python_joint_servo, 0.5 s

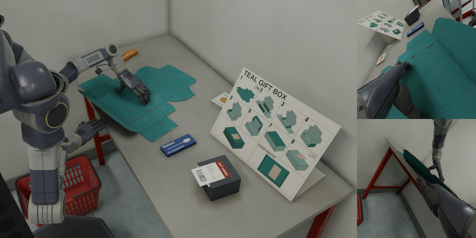R joints -19 -14 -42 85 -65 -33 68, 285 118 757, 32 20 -93, 79 49 37, 26, tips 55 104 74, 26 141 100, 4 149 108, -17 142 102, -40 123 85. L joints 14 37 0 49 38 -86 -91, 552 207 797, 1 -1 -100, -27 96 -2, 96, tips 16 37 105, 21 -130 107, 5 -131 107, -13 -131 104, -31 -125 83. Torso joints 633. Base. Camera -60 -914 1774, 47 59 -66, 78 -62 0
right.servo_j([-0.335, -0.250, -0.734, 1.489, -1.140, -0.569, 1.185])
right.gripper.move(0.026)
right.move_thumb(0.055, 0.104, 0.074)
right.move_index(0.026, 0.141, 0.100)
right.move_middle(0.004, 0.149, 0.108)
right.move_ring(-0.017, 0.142, 0.102)
right.move_little(-0.040, 0.123, 0.085)
left.servo_j([0.241, 0.653, 0.007, 0.851, 0.659, -1.493, -1.593])
left.gripper.move(0.096)
left.move_thumb(0.016, 0.037, 0.105)
left.move_index(0.021, -0.130, 0.107)
left.move_middle(0.005, -0.131, 0.107)
left.move_ring(-0.013, -0.131, 0.104)
left.move_little(-0.031, -0.125, 0.083)
torso.move(0.633)
base.move(0.000, 0.000, 0.000)

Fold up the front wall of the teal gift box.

right.servo_j([-0.334, -0.233, -0.730, 1.534, -1.051, -0.597, 1.095])
right.move_index(0.026, 0.141, 0.099)
right.move_middle(0.004, 0.151, 0.104)
right.move_ring(-0.018, 0.145, 0.097)
left.servo_j([0.234, 0.655, 0.004, 0.814, 0.655, -1.467, -1.604])
left.move_thumb(0.015, 0.035, 0.107)
left.move_middle(0.003, -0.129, 0.109)
left.move_ring(-0.012, -0.132, 0.104)
